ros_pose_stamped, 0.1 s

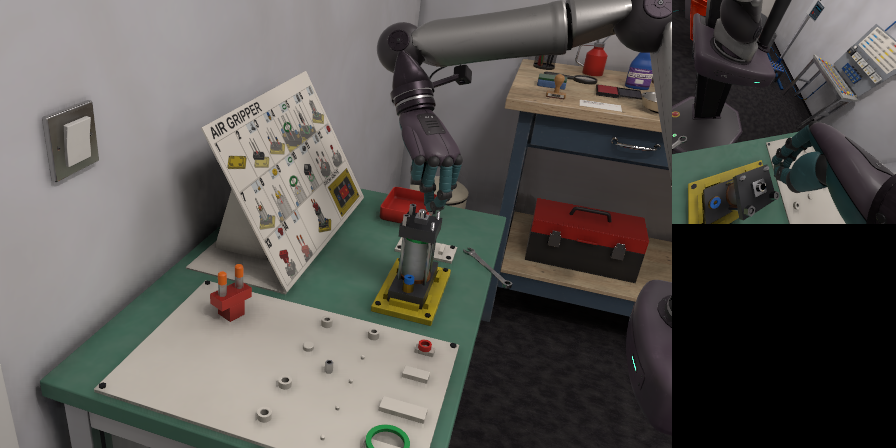R 475 -16 182, 0 0 -100, -70 71 0, 0, tips 14 39 125, 25 52 126, 6 54 125, -10 43 56, -22 42 51. Base. Camera 344 881 588, 27 -85 -46, -94 -33 6
pose: {position: {x: 0.4751, y: -0.0156, z: 0.1816}, orientation: {x: -0.381, y: 0.925, z: 0.002, w: 0.001}}
gripper: {position: 0.0000}
thumb: {thumb_x: 0.0143, thumb_y: 0.0387, thumb_z: 0.1246}
index: {index_x: 0.0247, index_y: 0.0524, index_z: 0.1260}
middle: {middle_x: 0.0059, middle_y: 0.0544, middle_z: 0.1251}
ring: {ring_x: -0.0098, ring_y: 0.0431, ring_z: 0.0561}
little: {little_x: -0.0217, little_y: 0.0416, little_z: 0.0508}
base: {forward: 0.0000, left: 0.0000, turn_left: 0.000}

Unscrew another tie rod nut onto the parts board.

pose: {position: {x: 0.4971, y: 0.0204, z: 0.1765}, orientation: {x: -0.385, y: 0.923, z: 0.000, w: 0.001}}
thumb: {thumb_x: 0.0149, thumb_y: 0.0461, thumb_z: 0.1224}
index: {index_x: 0.0232, index_y: 0.0480, index_z: 0.1240}
middle: {middle_x: 0.0055, middle_y: 0.0505, middle_z: 0.1230}
ring: {ring_x: -0.0099, ring_y: 0.0433, ring_z: 0.0560}
little: {little_x: -0.0213, little_y: 0.0416, little_z: 0.0507}
